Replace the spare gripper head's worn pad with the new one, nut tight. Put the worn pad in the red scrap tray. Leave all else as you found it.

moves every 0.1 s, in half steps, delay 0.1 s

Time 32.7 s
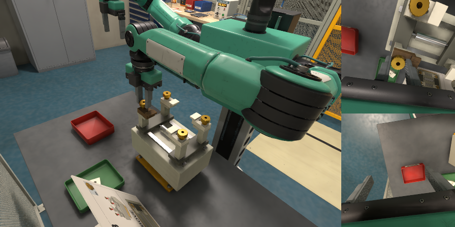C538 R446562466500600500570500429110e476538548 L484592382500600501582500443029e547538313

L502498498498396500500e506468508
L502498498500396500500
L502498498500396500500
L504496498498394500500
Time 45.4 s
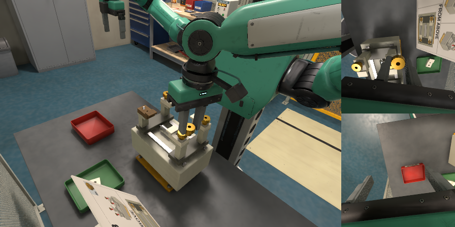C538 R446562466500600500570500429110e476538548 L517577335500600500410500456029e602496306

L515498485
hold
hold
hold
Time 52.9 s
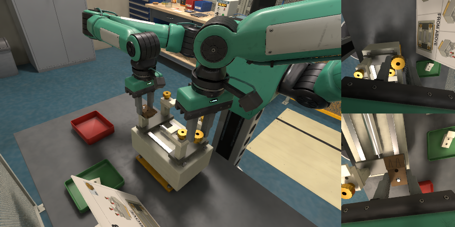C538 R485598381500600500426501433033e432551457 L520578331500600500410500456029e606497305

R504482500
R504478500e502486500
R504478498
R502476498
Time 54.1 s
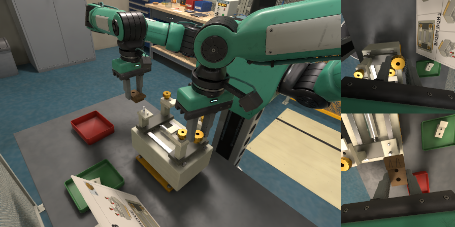C538 R473588389501600500426500433033e432547468 L521578331500600500410500456029e606497305

R417522547e505522578
R423528543
R427536540
R434544538
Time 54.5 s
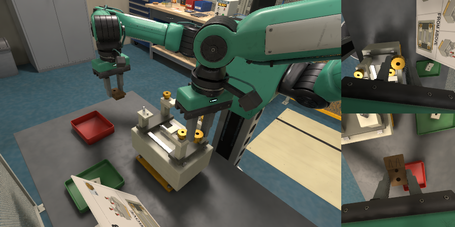C538 R456594399501600500426501433033e433552486 L520578331500600500410500456029e606497305

R438550534500500502500
R440560534
R442566535
R444572533
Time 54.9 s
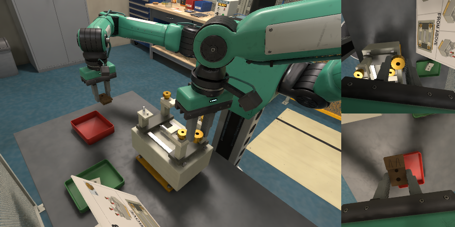C538 R441607406500600500426500433033e435559497 L520578331500600500410500456029e606497305

R446574531
R450580529e509518525
R454578525
R465578520
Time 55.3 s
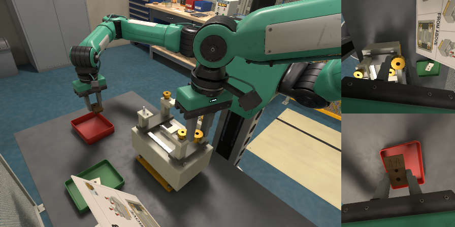C538 R430624413501600500426501433033e437564505 L520577331500600500410500456029e606497305

R475580515
R481580511
R483578511
R488560507
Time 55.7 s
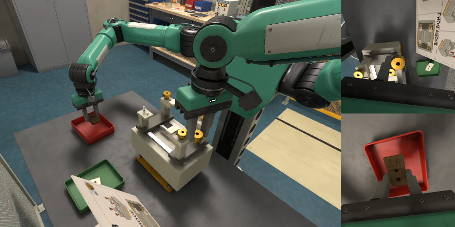C538 R424642416500600500426501433033e438569506 L520578331500600500410500456029e606497305

R492540506
R498528502
R502524502
R504518500
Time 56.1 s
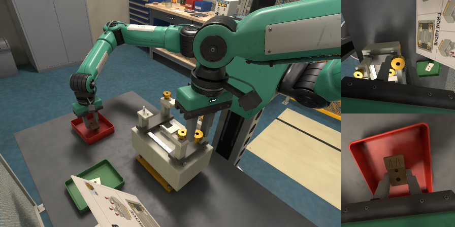C538 R422651417500600500426500433033e438572506 L520578331500600500410500456029e606497305

R504514500e496498492
R504510498
hold
R504500500
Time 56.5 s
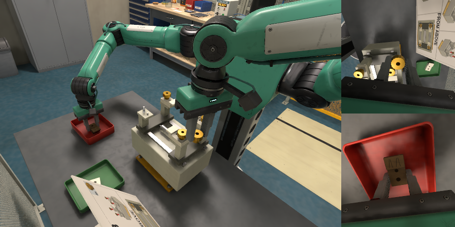C538 R422654417500600500426500433033e438572505 L520578331500600500410500456029e606497305

hold
R502498500
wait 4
R502496498
hold
hold
hold
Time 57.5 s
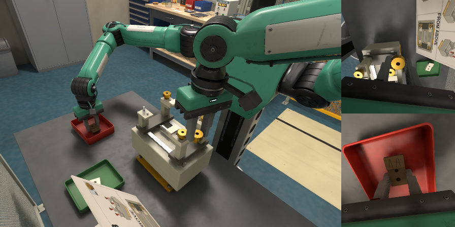C538 R422655417500600500426500433033e437572504 L520578331500600500410500456029e606497305

R504498500
R504498500500500500521
hold
R502498500
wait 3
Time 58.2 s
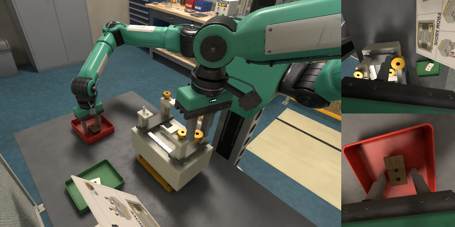C538 R422655417500600500426500433054e438572504 L520578331500600500410500456029e606497305

R502478500
R502456500
R502436496
R505430486500502500500
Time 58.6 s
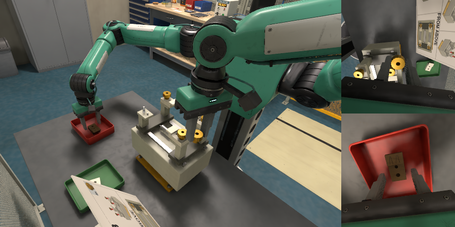C538 R422649417500600500426500433054e438571505 L520578331500600500410500456029e606497305

R515436457500506500500
R526450427500510500500
R533472410500514500500
R536490408500514500500e476500406
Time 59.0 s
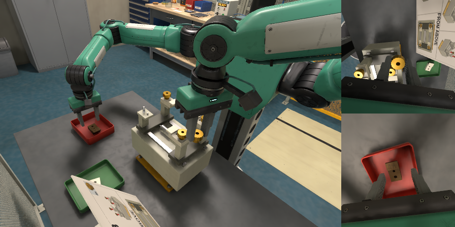C538 R426637405500600500422500437054e435569500 L520578331500600500410500456029e606497305

R533498410500514500500
R533496410500514502500
R534496408500512502500
R534498404500512500500
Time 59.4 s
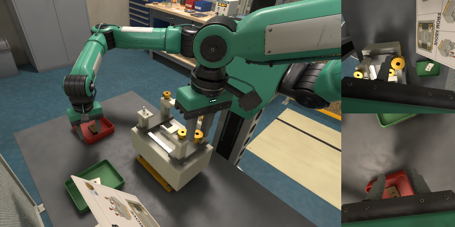C538 R432637386500600500416500445054e431569480 L520578331500600500410500456029e606497305

R532500404500514500500
R530504410500514500500
R529506414498512500500
R531508414498512502500e514504409
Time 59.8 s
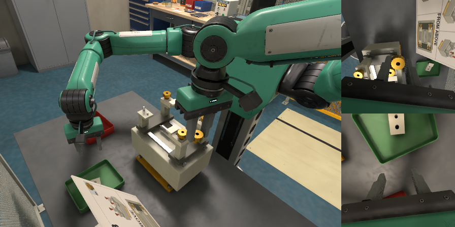C538 R438637365501600501411501454054e431571460 L520578331500600500410500456029e606497305

R531516418498510502500
R527526425498508500500
R519530447
R512522465500502502500
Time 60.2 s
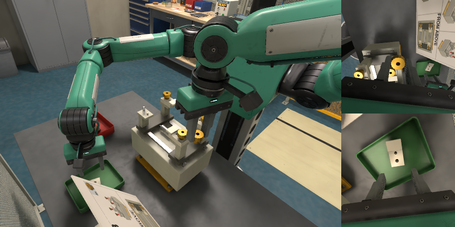C538 R444642348501600500408501460054e434573442 L521578331500600500410500456029e606497305

R507510484
hold
hold
hold
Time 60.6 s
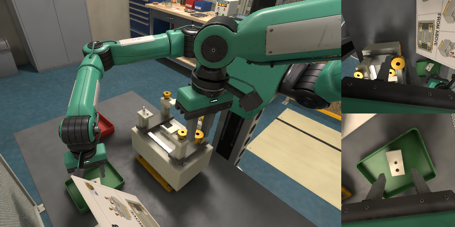C538 R445644345500600500408500461054e436575437 L521578331500600500410500456029e606497305

hold
hold
R500500502
hold
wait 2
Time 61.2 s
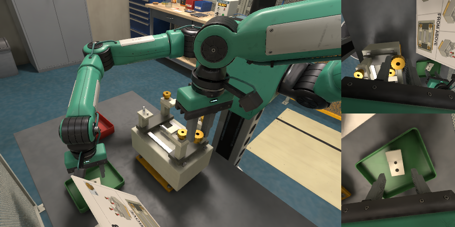C538 R445645345500600500408500461054e436575437 L521578331500600500410500456029e606497305

R504504500
R506512500500500500497
R506520498
R506526498
R506530498500500500497
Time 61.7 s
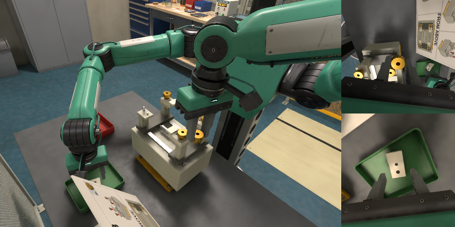C538 R446647345500600500408500461051e436577436 L521578331500600500410500456029e606497305

R506528500500500500496
R504522500
R502516500
R502506500
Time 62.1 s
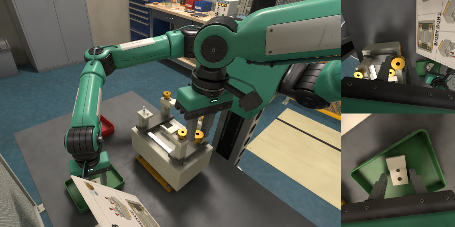C538 R447654344500600501408500461047e437580435 L521578331500600500410500456029e606497305

hold
R502498502498500500460
R502498502498500500460
R502498502500500500490
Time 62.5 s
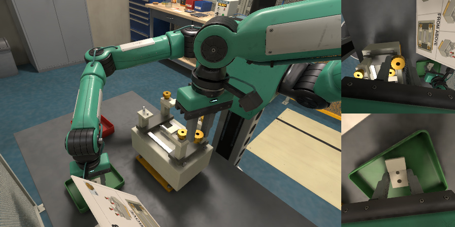C538 R447655344500600500408500461033e437580435 L521578331500600500410500456029e606497305

R502498500500500500490
R500498500500500500490
hold
hold
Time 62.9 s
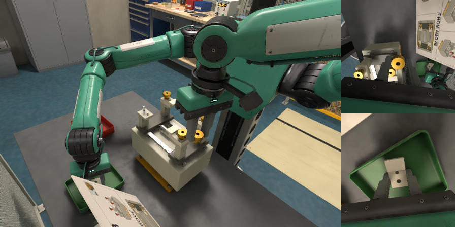C538 R447655344500600500408500461033e437580435 L521578331500600500410500456029e606497305

R502498502
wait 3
R502492502
R500482504
R498470506
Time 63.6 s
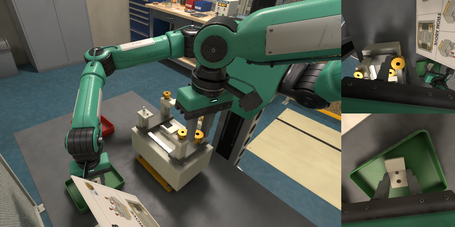C538 R447654344500600500408500460033e437580435 L521578331500600500410500456029e606497305

R498460508
R497440510
R499422514
R497410518500496500500
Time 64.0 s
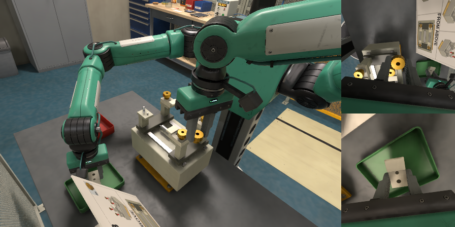C538 R446644346500600500408500460033e436576438 L520578331500600500410500456029e606497305

R497404520502492500500
R497400520502490500500
R499402522500490500500
R507406522500490500500
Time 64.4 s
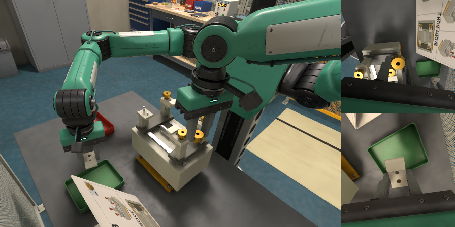C538 R445623350500600500411500455033e434567442 L521578331500600500410500456029e606497305

R517410523500488500500e497456514
R530410526500488500500e499452512
R540406530500488500500
R550416535502488500500
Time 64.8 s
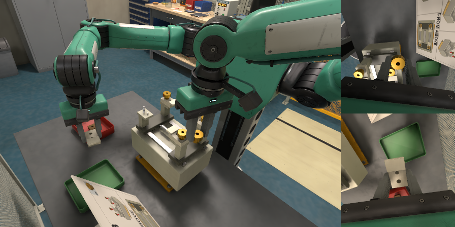C538 R449604355500600499415499448033e433557446 L520578331500600500410500456029e606496305

R556428537502488500500
R564450542502488498500
R569468548500486498500
R579480551500486500500
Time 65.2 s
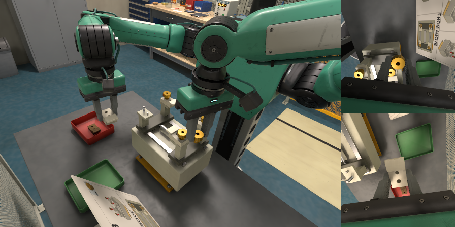C538 R461591364500600500420500440033e433550450 L521578331500600500410500456029e606497305

R587484551500486500500
R585492551502490498500
R573502550502494498500e500494508
R553508543
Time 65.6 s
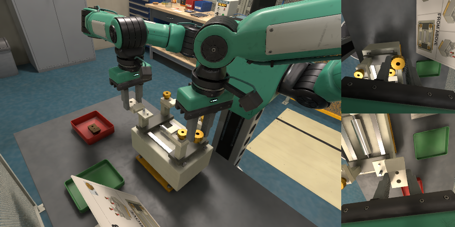C538 R479588374500600500426500433033e432548453 L521578331500600500410500456029e606497305

R536508530
R523510517
R515512509
R508512506
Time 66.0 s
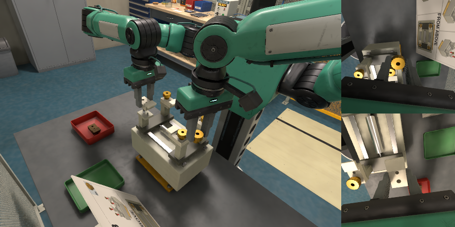C538 R485590380500600500426500433033e432548455 L520578331500600500410500456029e606497305

R506510504
R502506504
R502504502
hold
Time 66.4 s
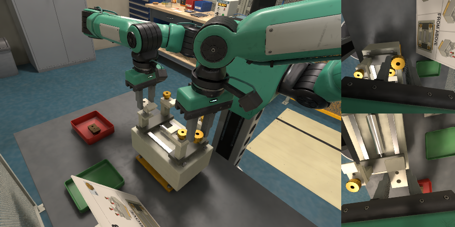C538 R486593381500600500426501433033e432549455 L521578331500600500410500456029e606497305

R502502500
hold
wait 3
R500500500
R500502500
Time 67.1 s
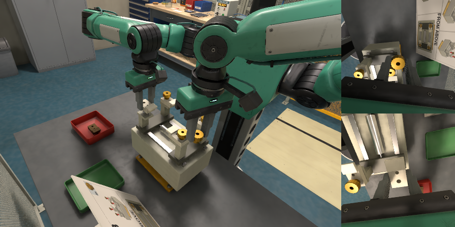C538 R486593381500600500426501433033e432550455 L521578331500600500410500456029e606497305

R502504500
R502504502
R502504502
R502504500
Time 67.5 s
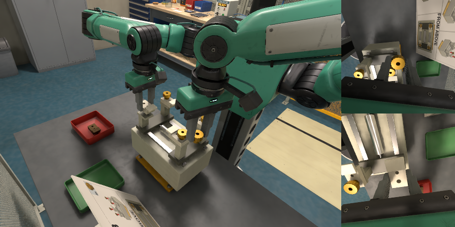C538 R486594380500600501426500433033e432550455 L521578331500600500410500456029e606497305

R502502500
R502502502
R502504502
hold
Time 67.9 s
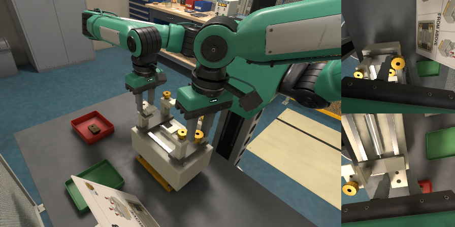C538 R486595380500600501426501433033e432551455 L521578331500600500410500456029e606497305

hold
hold
R502500502
R502502502
R500504500
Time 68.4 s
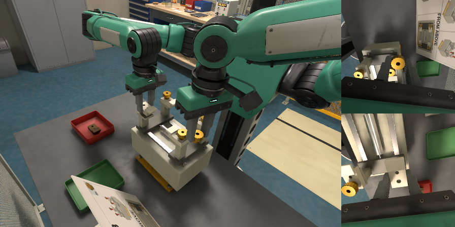C538 R486596381500600500426501433033e432551455 L521578331500600500410500456029e606497305

R500504500
R502504500
R502504500
R502504502
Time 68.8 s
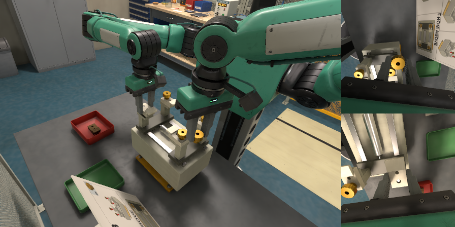C538 R486597380500600501426501433033e432552455 L521578331500600500410500456029e606497305

R502504502
R502506502
R502506502
R502504502
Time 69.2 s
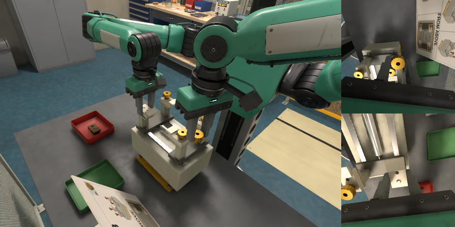C538 R486599381500600500426500433033e432553455 L521578331500600500410500456029e606497305

R502504502
R502504502
hold
hold
R502502502500498500519
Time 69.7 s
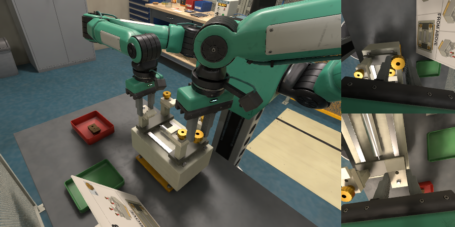C538 R486599381500600500426500433033e432553455 L521578331500600500410500456029e606497305

hold
hold
hold
R502494500
R502484500
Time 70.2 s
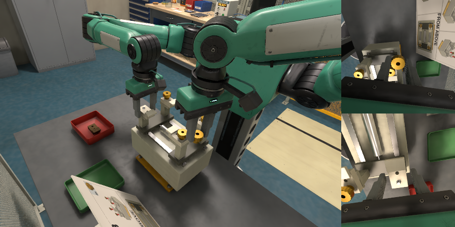C538 R486600381500600501427501432052e432554455 L520578331500600500410500456029e606497305

R502472502498500500504
R502460502
R502466502
R502482502
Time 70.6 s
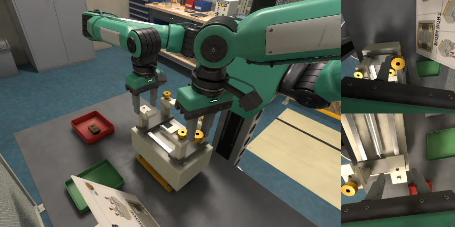C538 R486595381500600500427500432056e432551456 L520578331500600500410500456029e606497305

hold
hold
hold
hold
R498484506
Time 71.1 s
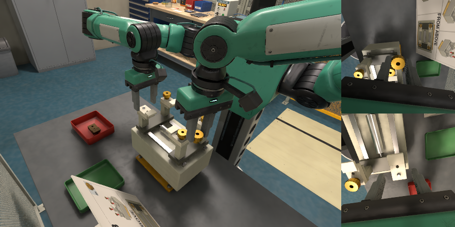C538 R486593381501600500427500432056e432550456 L520578331500600500410500456029e606497305

R491466511500500502504e501480514 L500498504
R483450521e503474524 L491498515
R474442530e502474538 L478498533
R464454540e499488552 L461500556
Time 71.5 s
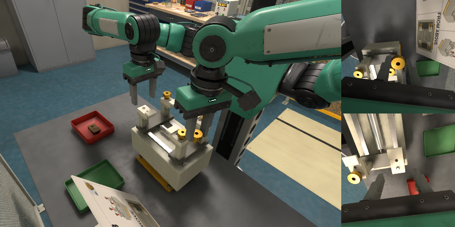C538 R484587383500600500427499432060e432547459 L520578332500600500410500456029e605497306

R455472545 L449500575
R451484551 L439500584
R449488553502500500504 L437502586
R448492557 L441502585
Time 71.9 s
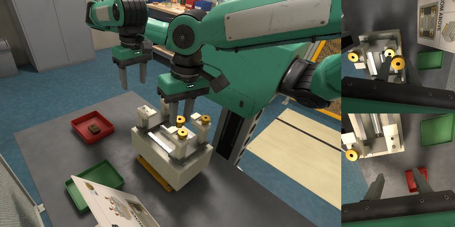C538 R474580392500600499427499432060e432546472 L509578347501600500410500456029e591494313

R448492559500500500505 L443504581
R446492561 L445506581
R442494561 L447510581
R438494564e519514579 L451520577
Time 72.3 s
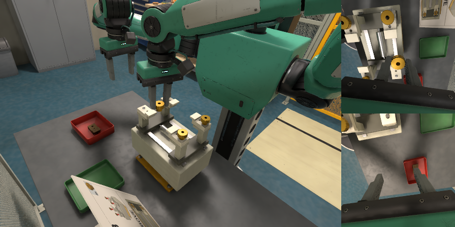C538 R462578405500600500427500432065e433550489 L496579364501600500410501456029e573493324

R436494570502500500503e523516582 L460532570
R435496574e527518580 L473530554
R433500576 L480522537
R436498572 L491514517
